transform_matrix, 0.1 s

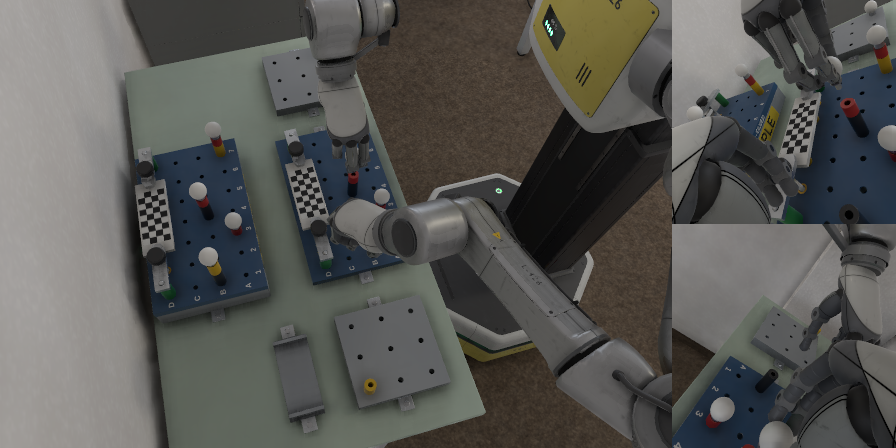R 482 -1 151, -1 -1 -100, 9 100 -1, 24, tips 15 30 135, 26 71 135, 6 70 135, -11 45 64. L 513 159 124, 0 -1 -100, -58 81 -1, 32, tips 15 -26 134, 26 -74 135, 7 -75 135, -11 -43 71. Base. Camera 656 526 946, -12 -44 -89, -96 26 0
right matrix: -0.996 0.086 -0.012 0.482 0.086 0.996 -0.008 -0.001 0.011 -0.009 -1.000 0.151; gripper: 0.024; thumb: 0.015 0.030 0.135; index: 0.026 0.071 0.135; middle: 0.006 0.070 0.135; ring: -0.011 0.045 0.064
left matrix: -0.814 -0.581 0.000 0.513 -0.581 0.814 -0.008 0.159 0.005 -0.006 -1.000 0.124; gripper: 0.032; thumb: 0.015 -0.026 0.134; index: 0.026 -0.074 0.135; middle: 0.007 -0.075 0.135; ring: -0.011 -0.043 0.071
base: 0.000 0.000 0.000

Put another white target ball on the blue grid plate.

right matrix: -0.996 0.087 -0.007 0.483 0.087 0.996 -0.002 0.005 0.006 -0.003 -1.000 0.136; gripper: 0.009; thumb: 0.016 0.038 0.133; index: 0.025 0.067 0.135; middle: 0.006 0.067 0.134
left matrix: -0.737 -0.676 0.001 0.524 -0.676 0.737 -0.001 0.213 -0.001 -0.002 -1.000 0.123; index: 0.026 -0.075 0.135
